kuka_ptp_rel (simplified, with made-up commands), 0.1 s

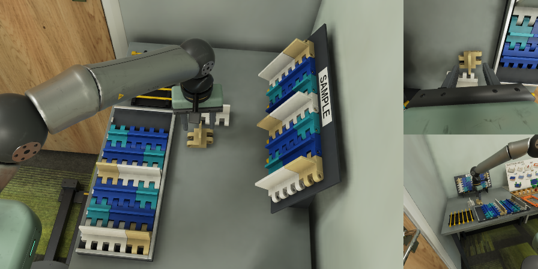R joints -34 41 13 72 -11 68 130, 508 414 892, 3 -2 -100, -99 -16 -2, 53. Torso joints 401. Base. Camera 570 -123 1695, -5 53 -84, 99 10 0

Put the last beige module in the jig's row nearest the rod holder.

PTP_REL {A1 0.10, A2 0.01, A3 -0.06, A4 -0.07, A5 0.36, A6 -0.05, A7 0.51}
